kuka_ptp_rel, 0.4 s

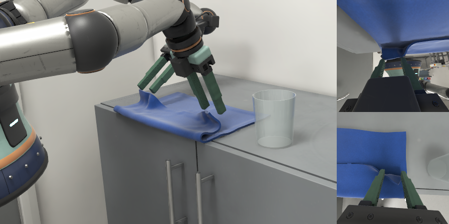R joints 94 -18 -89 57 -99 72 34, 476 213 855, 28 28 -92, 69 -72 -1, 40. L joints -56 122 23 71 154 -109 36, 316 394 855, -59 -56 -58, 69 -72 -1, 40. Torso joints 205. Camera 529 -833 1165, -13 95 -29, 99 12 -7

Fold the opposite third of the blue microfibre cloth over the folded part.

R: PTP_REL {A1 -1.33, A2 2.33, A3 -1.12, A4 3.01, A5 -11.42, A6 -17.33, A7 2.92}
L: PTP_REL {A1 7.50, A2 2.03, A3 0.47, A4 -5.22, A5 -9.03, A6 1.92, A7 -2.35}
